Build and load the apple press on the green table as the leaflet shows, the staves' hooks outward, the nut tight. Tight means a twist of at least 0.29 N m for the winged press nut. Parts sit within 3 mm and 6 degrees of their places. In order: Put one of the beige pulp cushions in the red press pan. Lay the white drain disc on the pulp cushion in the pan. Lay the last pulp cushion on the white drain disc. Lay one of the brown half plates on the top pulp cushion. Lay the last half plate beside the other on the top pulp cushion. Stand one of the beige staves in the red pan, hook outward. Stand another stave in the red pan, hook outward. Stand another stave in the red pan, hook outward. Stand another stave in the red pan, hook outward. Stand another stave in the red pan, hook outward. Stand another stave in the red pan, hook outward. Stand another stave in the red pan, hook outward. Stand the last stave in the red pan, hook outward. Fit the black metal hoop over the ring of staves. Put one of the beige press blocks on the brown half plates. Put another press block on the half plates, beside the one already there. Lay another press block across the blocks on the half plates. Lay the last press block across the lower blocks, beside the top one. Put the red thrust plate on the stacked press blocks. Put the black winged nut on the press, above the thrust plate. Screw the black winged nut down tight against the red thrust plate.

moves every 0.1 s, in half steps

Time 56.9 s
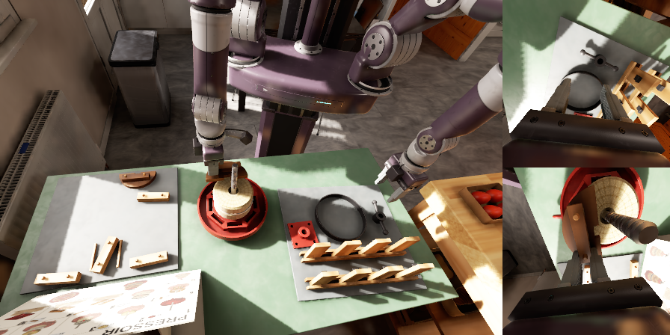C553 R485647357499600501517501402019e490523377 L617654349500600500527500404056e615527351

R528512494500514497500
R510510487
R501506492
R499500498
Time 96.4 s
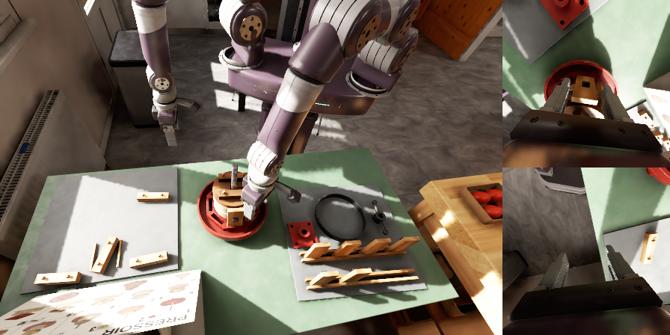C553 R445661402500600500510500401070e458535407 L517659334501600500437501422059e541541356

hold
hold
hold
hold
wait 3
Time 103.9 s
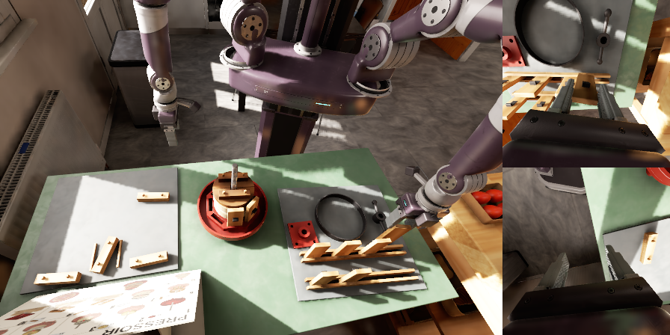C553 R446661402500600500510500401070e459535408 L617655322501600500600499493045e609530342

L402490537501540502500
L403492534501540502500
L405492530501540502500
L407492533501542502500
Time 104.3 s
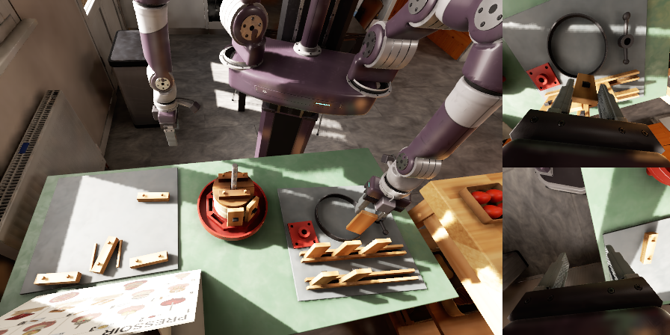C553 R446661402500600500510500401070e459535408 L593653330501600500592499460045e593527344

L407492533501542502500
L403488528501542502500
L398484525501542502500
L399484526501542502500
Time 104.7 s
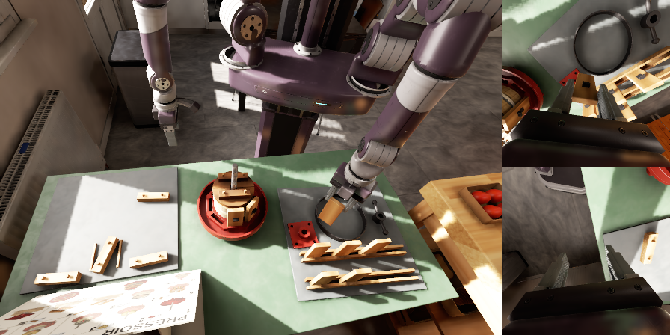C553 R446661402500600500510500401070e459535408 L572650336500600500574500433045e575524348

L401488528500542503500
L402490527500542503500
L404490525501542502500
L402492527501542502500
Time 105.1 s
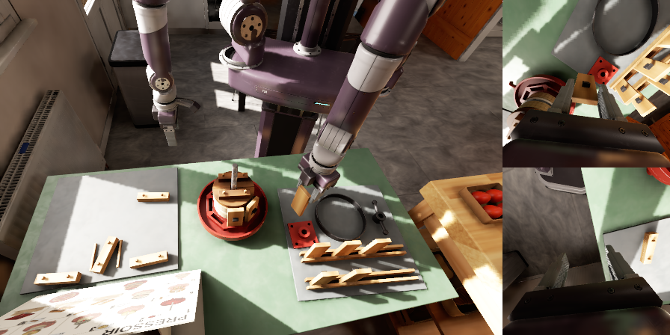C553 R445661402500600500510500401070e459535408 L550648342501600500549500413045e560523356

L401494528501540502500
L405492524501538502500
L414492523500536503500
L433496518500528503500
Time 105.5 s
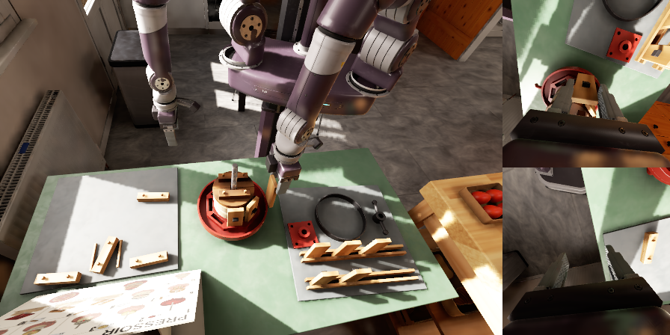C553 R445661402500600500510500401070e459535408 L529647348501600500521500402045e548525364

L452500514501522502500
L473508508501512502500
L491514504
L498510501
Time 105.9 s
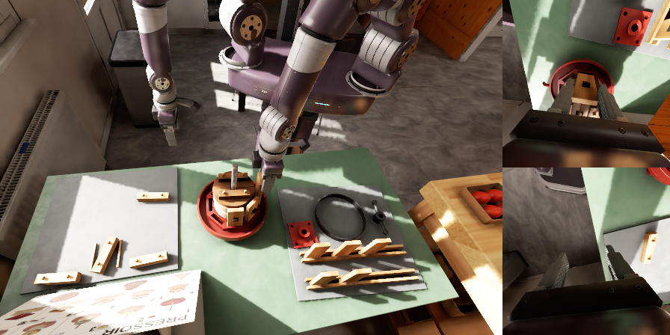C553 R445661402500600500511500401070e459535408 L522649350500600501512501401045e543527366

hold
hold
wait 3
L504498502
hold
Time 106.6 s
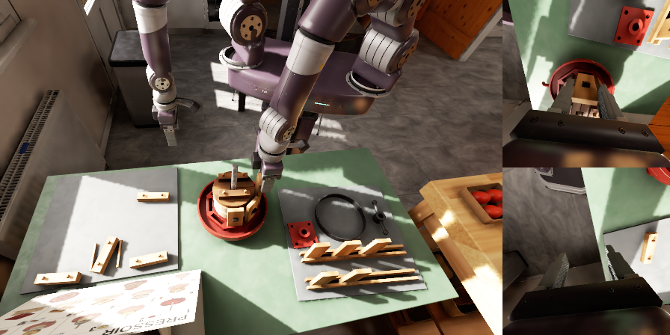C553 R445661402500600500510500401070e459535408 L522650350500600501512501401045e543528366

hold
hold
L500506500
L498512501
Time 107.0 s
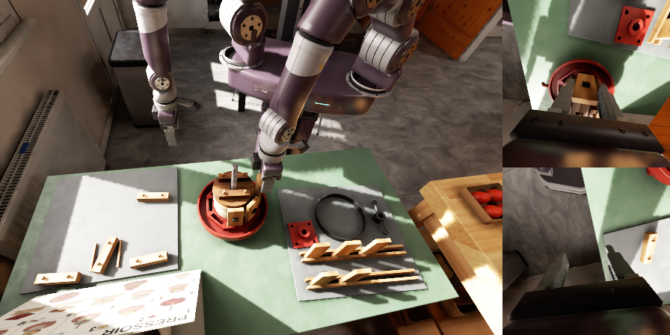C553 R445661402500600500510500401070e459535408 L522651350500600501512501401045e543528366

L500512503
L501508502498502501500
L501506502
L501502502500500500500
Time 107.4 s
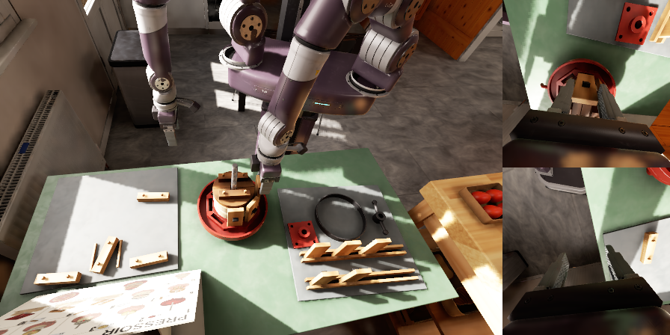C553 R445661402500600500510500401070e459535408 L521653350500600500511500401045e542530365

hold
L501498502
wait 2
L502502503
L501504504
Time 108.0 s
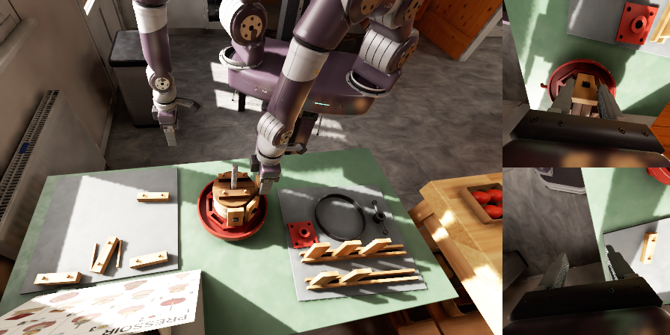C553 R445661402500600500510500401070e459535408 L521653350500600500511500401045e541531365

L501506504
L501506502
L502508499
L502508499
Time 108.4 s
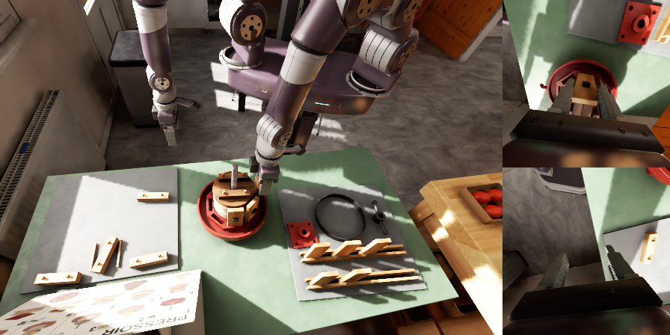C553 R445661402500600500510500401070e459535408 L521654350500600501511501401045e541532365

L503508500
hold
L504508502
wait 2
L504502502
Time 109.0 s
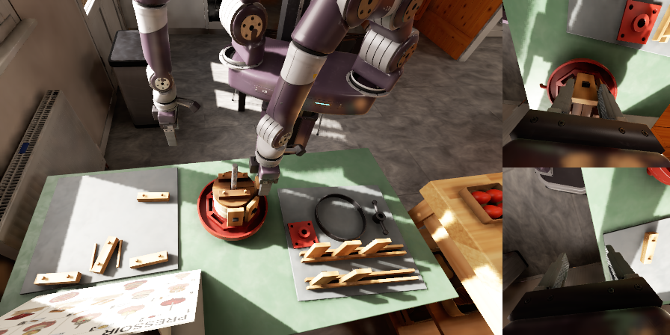C553 R445661402500600500510500401070e459535408 L521655350500600500511500401045e541532365

L506496501
L504492499
L505490496
L504492499
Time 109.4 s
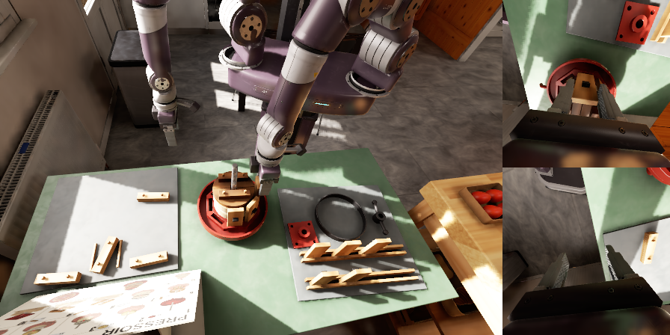C553 R445661402500600500510500401070e459535408 L521654349500600500511500401045e541531365

hold
hold
hold
L501500502
L498502501
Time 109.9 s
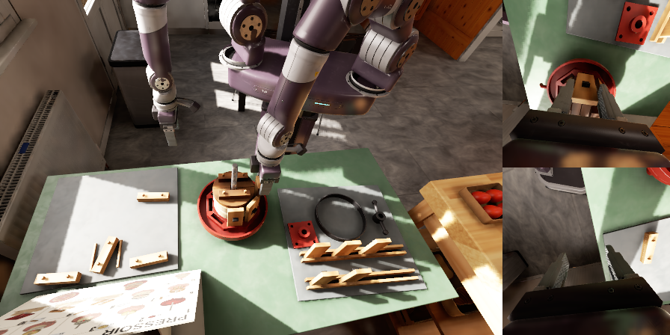C553 R445661402500600500510500401070e459535408 L521653349500600500511500401045e541531365

L498504501
L501506502
L502510503
L502510503
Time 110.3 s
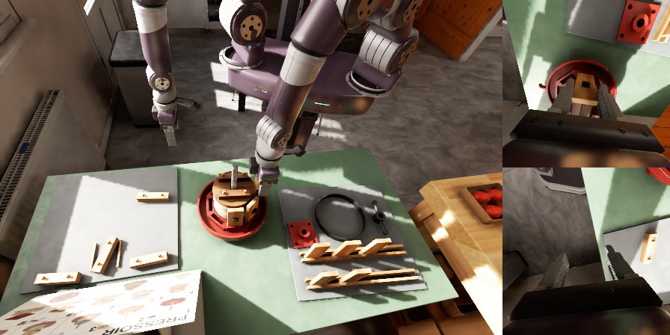C553 R445661402500600500510500401070e459535408 L521655349500600500511500401045e541533365

L501506502
hold
hold
hold
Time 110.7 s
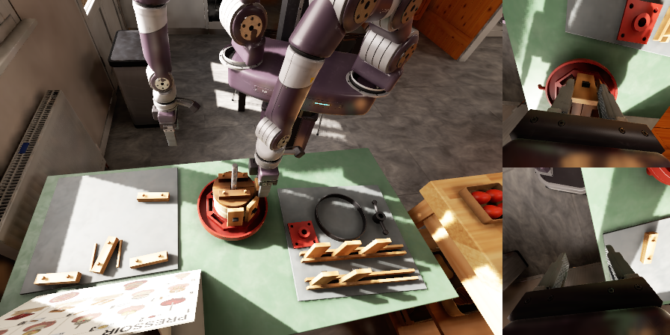C553 R445661402500600500510500401070e459535408 L521656349500600500511500401045e540534364

L503506500
L503514500
L503514500
L503512500500500500514
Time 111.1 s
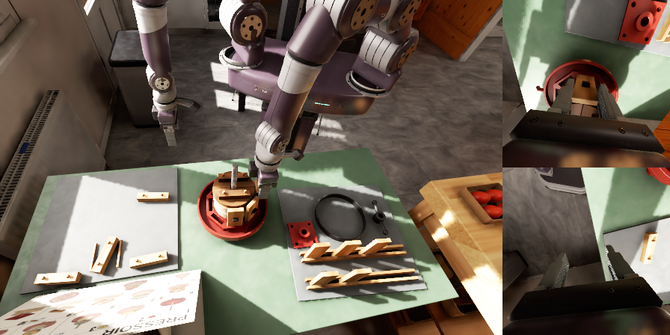C553 R445661402500600500510500401070e459535408 L521659349500600500511500401045e539536364

L503506500500500500505
hold
hold
hold
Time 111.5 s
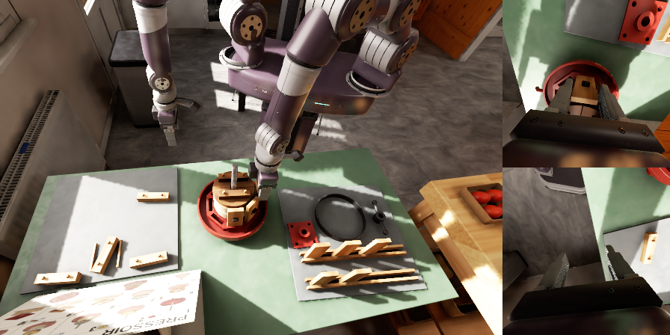C553 R445661402500600500510500401070e459535408 L521660349500600501511500401050e539537363

L501498502
hold
hold
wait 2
L503474500
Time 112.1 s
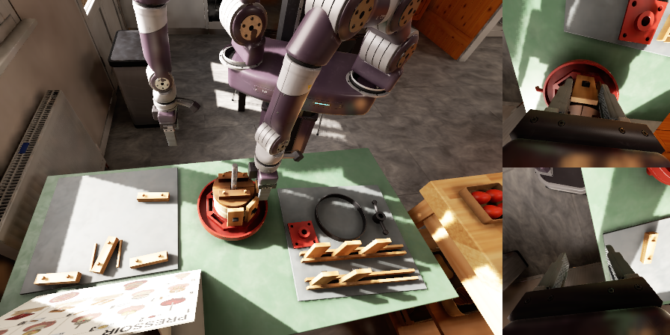C553 R445661402500600500510500401070e459535408 L521660349500600501511500401050e539537363

L504452499498500501500
L510446497498494501500
L522450489500486500512
L545460466500470500500
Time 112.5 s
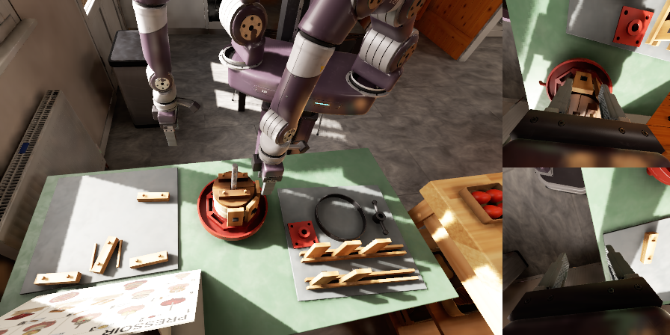C553 R445661402500600500510500401070e459535408 L523649348500600500516500401055e544527365

L567474446502456499500
L580484437502450499500
L585492433500446500500
L585496433499444498500
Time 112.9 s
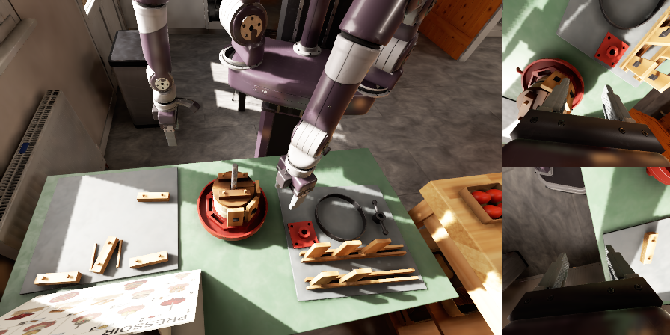C553 R445661402500600500510500401070e459535408 L536645336499600501546501411062e557524357

L582498433499444498500
L582498435499444498500
L586500437499442498500
L586502435499444498500
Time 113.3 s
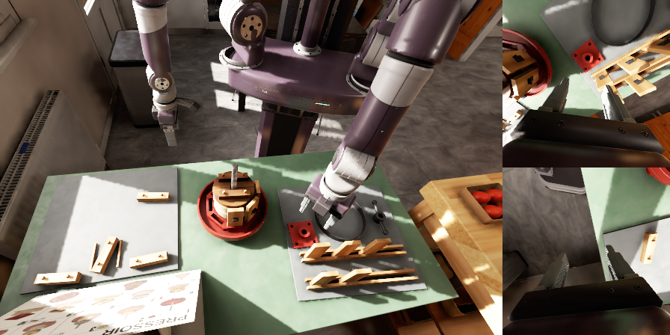C553 R445661402500600500510500401070e459535408 L556645320499600500582501443062e569525348

L588504431499444498500
L585508430499444498500
L582514433499444498500
L577520439498448497500
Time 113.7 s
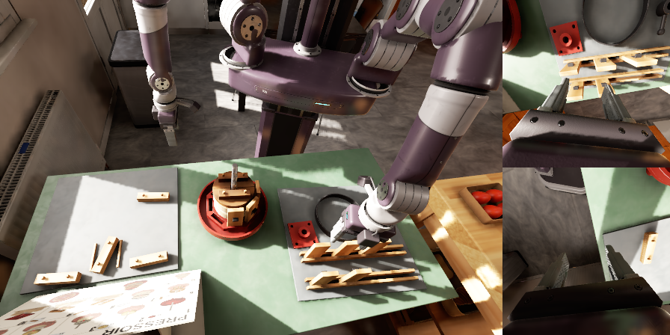C553 R446661402500600500510500401070e459535408 L574647304499600501598501483062e582530340

L568526448498456497500
L549534465499468498500
L527540482499482498500
L511534492497492500500
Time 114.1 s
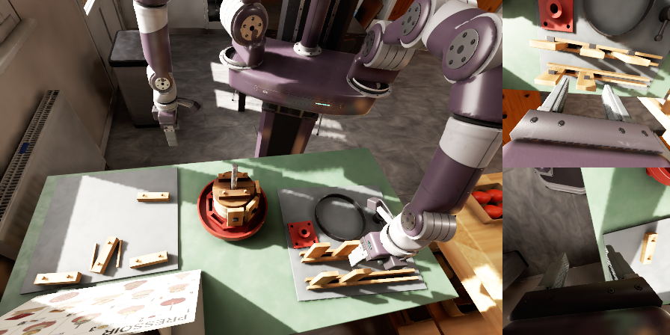C553 R446661402500600500510500401070e459535408 L585653296500600501600500506062e588539334

L504522499
L501510502
hold
hold
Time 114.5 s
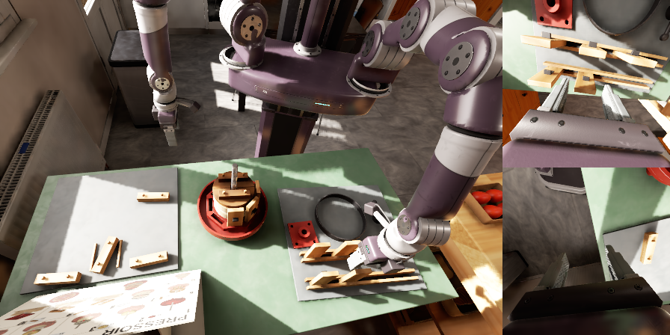C553 R446661402500600500510500401070e459535408 L585657295500600500600500508062e588541333

hold
hold
L502510503
L502522503502500499500
L501528502
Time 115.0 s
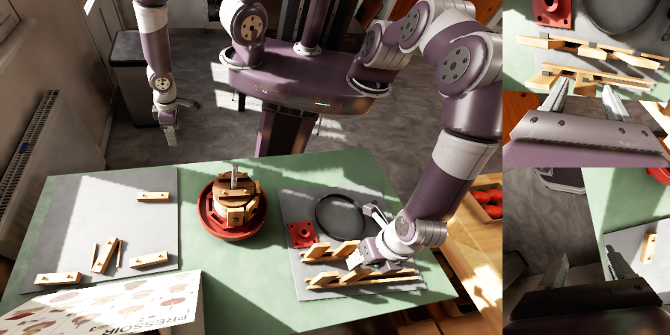C553 R446661402500600500510500401070e459535408 L586660296500600500600500508062e588544333

L502530499
L502522499
L503514500
hold
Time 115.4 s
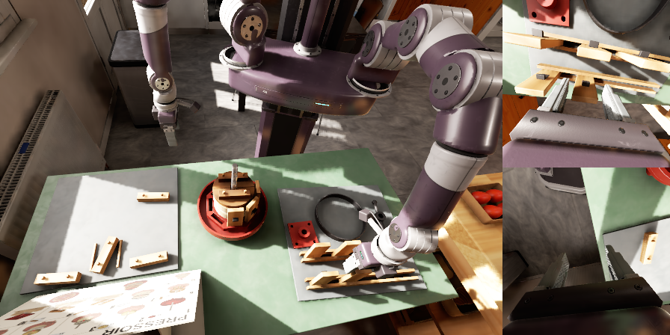C553 R446661402500600500510500401070e459535408 L586665295501600500600499508062e588548331

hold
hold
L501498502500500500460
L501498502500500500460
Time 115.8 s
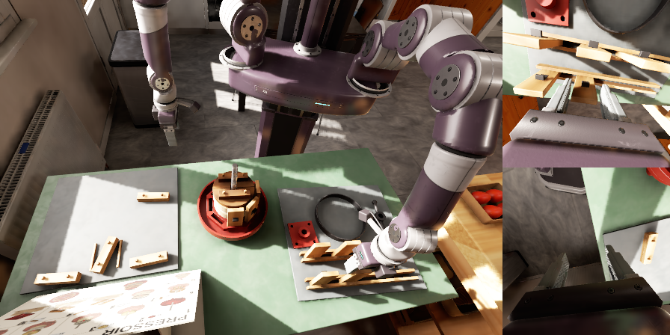C553 R446661402500600500510500401070e459535408 L586665295501600500600499508045e588548331

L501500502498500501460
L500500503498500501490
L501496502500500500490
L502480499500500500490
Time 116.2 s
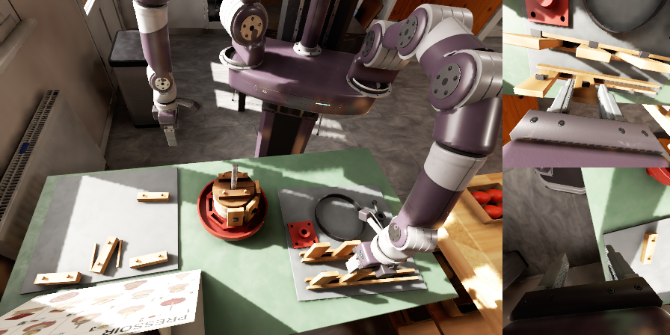C553 R446661402500600500510500401070e459535408 L586665295501600500600499508045e588548331

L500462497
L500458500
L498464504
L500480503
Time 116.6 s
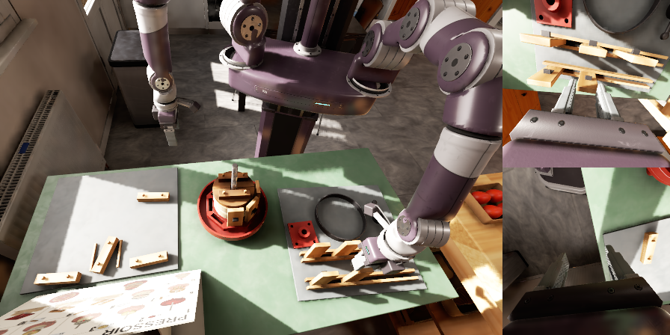C553 R446661402500600500510500401070e459535408 L585657295500600499600500508035e588542333

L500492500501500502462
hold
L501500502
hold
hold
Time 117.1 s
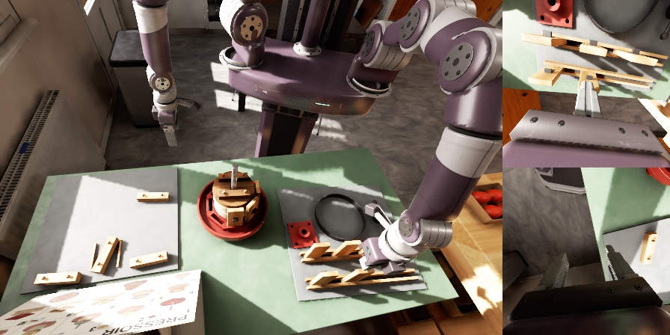C553 R446661402500600500510500401070e459535408 L585657295500600500600500508000e588541333

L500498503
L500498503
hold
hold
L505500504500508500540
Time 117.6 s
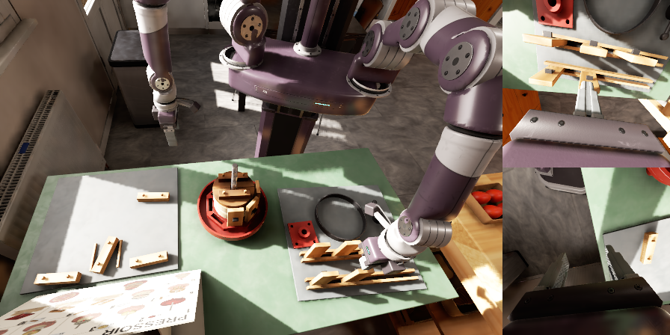C553 R446661402500600500510500401070e459535408 L585657295500600500600500508000e588541333

L511500504500518500540
L511500504500518500540
L508502504500512500523
hold
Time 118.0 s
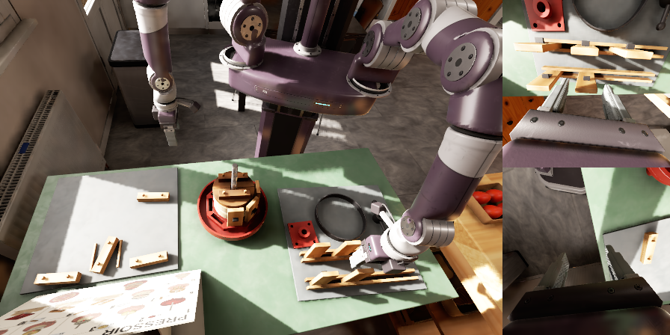C553 R446661402500600500510500401070e459535408 L587657295500600500600500497062e589542333

hold
hold
L503504500499492498500
L504512502499484498500
L504524502500486500500
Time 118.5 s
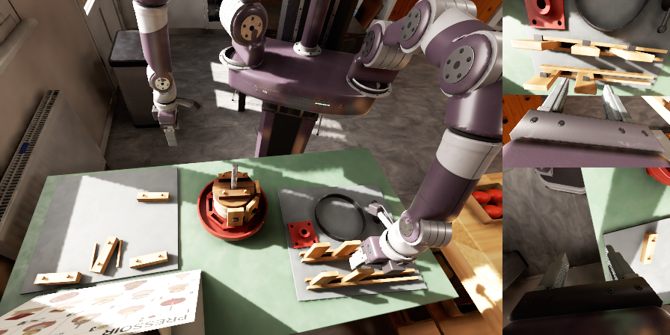C553 R446661402500600500510500401070e459535408 L587659295501600500600499503062e589543333

L503532500500492500500
L501528502500496500500
L501516502
L501506502
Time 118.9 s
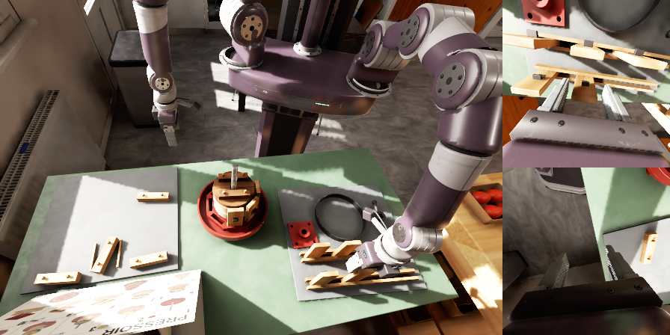C553 R446661402500600500510500401070e459535408 L588665295501600501600499507062e589548331

hold
hold
L501498502498500501460
L501498502498500501460
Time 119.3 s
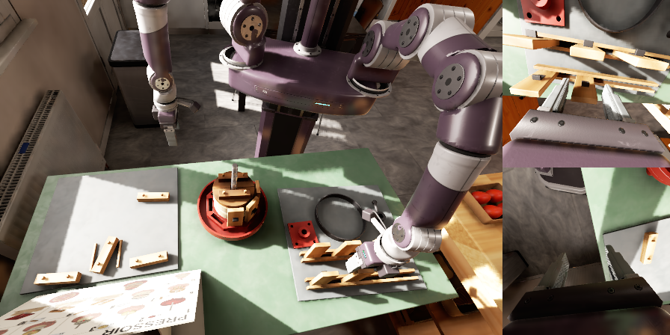C553 R446661402500600500510500401070e459535408 L588665295500600500600500507062e589548331

L501498502500500500460
L501498502500500500490
L501496502500500500490
L501480502500500500490
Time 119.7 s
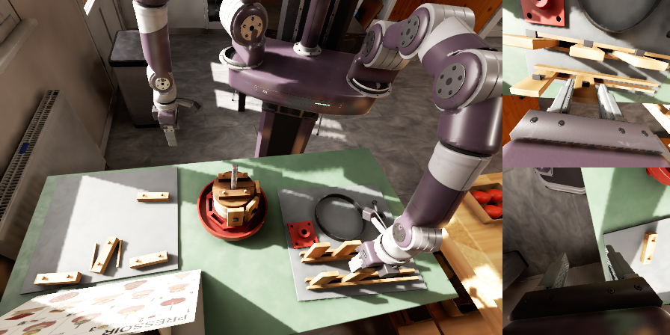C553 R446661402500600500510500401070e459535408 L588665295500600500600500507045e589548331

L501464502
L501460502
L500466503
L500480503
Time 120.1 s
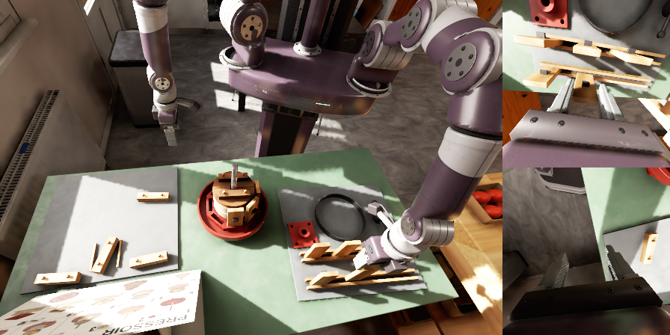C553 R446661402500600500510500401070e459535408 L587657295500600500600500507045e589542333

hold
hold
hold
hold
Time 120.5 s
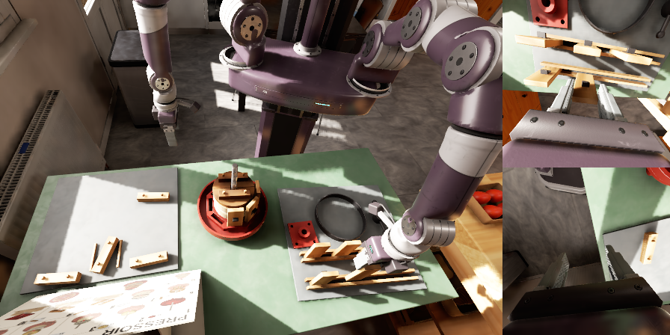C553 R446661402500600500510500401070e459535408 L587657295500600500600500507045e589541333

L496476505500498500500
L489452508500496500500
L471436515500492500500
L449432522500486500500
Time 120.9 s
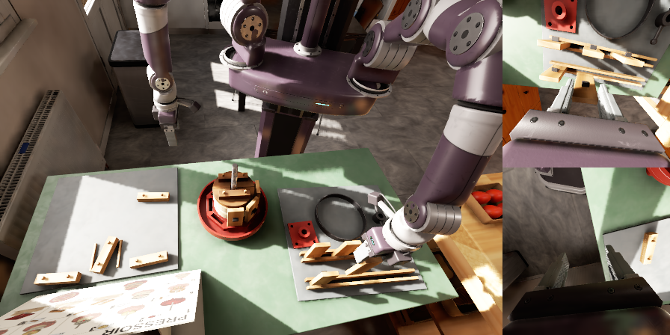C553 R446661402500600500510500401070e459535408 L584648297500600500599500510045e587534337

L429438526500480500500
L416446529501474502500
L413454531501472502500
L413458534501472502500
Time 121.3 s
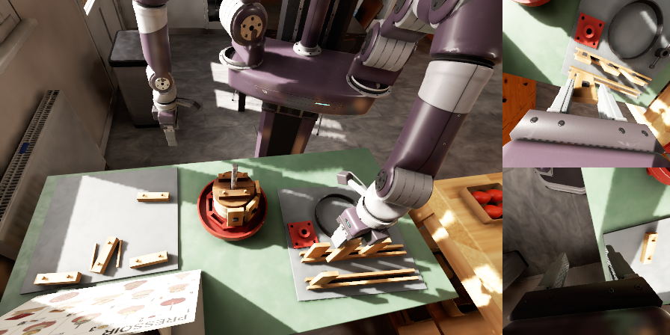C553 R445661402500600500510500401070e459535408 L564635304501600499595499531045e577524345

L412462537501470502500
L412464539501468502500
L409468542501468502500
L409470542501468502500
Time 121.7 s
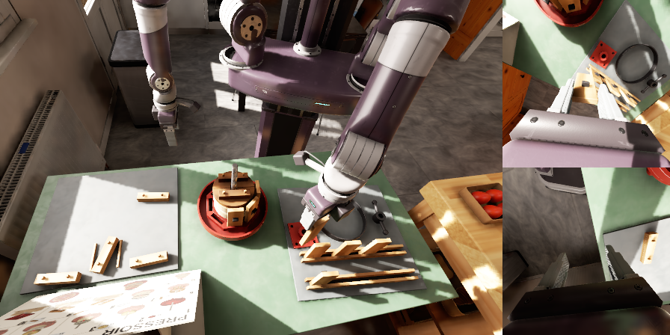C553 R445661402500600500510500401070e459535408 L544628312501600500585499553045e567519353

L409472536501466502500
L410474533501466502500
L408474537501464502500
L406474539500464503500
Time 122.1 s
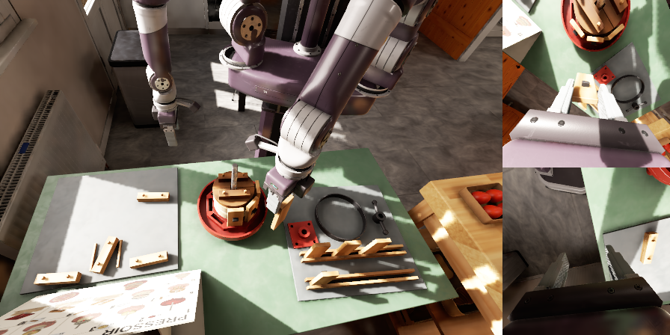C553 R445661402500600500510500401070e459535408 L526623319501600500570499571045e557518359

L407478540500464503500
L406480539501462502500
L406482539501460502500
L406484541498458501500
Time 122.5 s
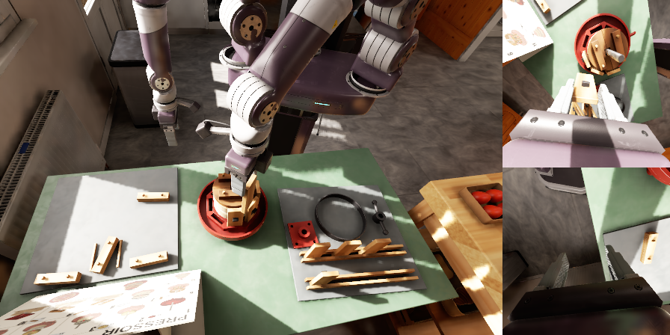C553 R445661402500600500510500401070e459535408 L503618329501600501543499590045e547521364

L405492544498456501500
L407502546500456503500
L417518546501454502500
L431536545501456502500
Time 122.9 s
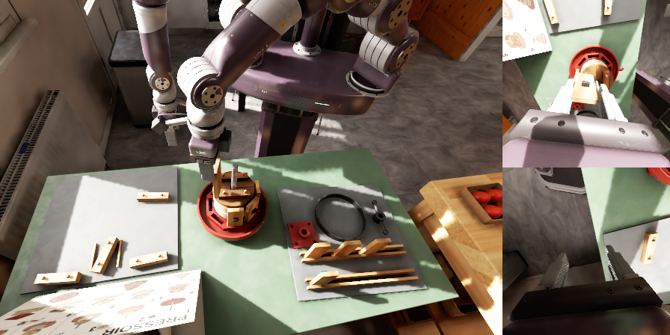C553 R445661402500600500510500401070e459535408 L484621338501600501510499599045e536528369

L452556539500464503500
L470570530500472503500
L486582518500482503500
L498586511500490503500
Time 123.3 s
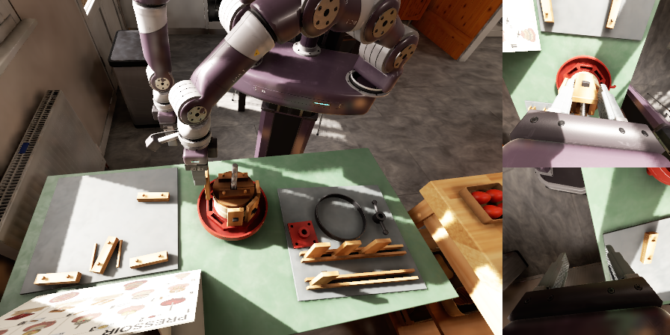C553 R445661402500600500511500401070e459535408 L478637344500600501492499600045e529539370

L502576506
L502558503498498501500
L502540503
L504526505
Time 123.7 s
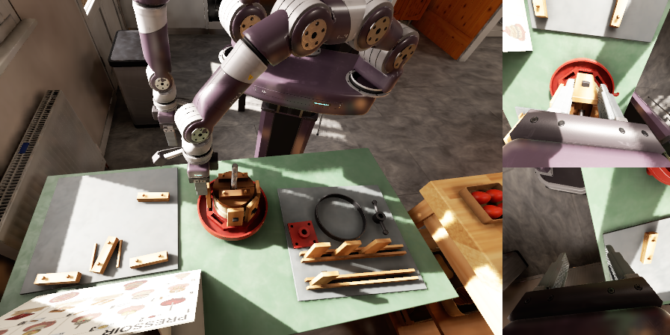C553 R445661402500600500510500401070e459535408 L478649344500600501490499600045e526548370

hold
L504502502
hold
L503498500
hold
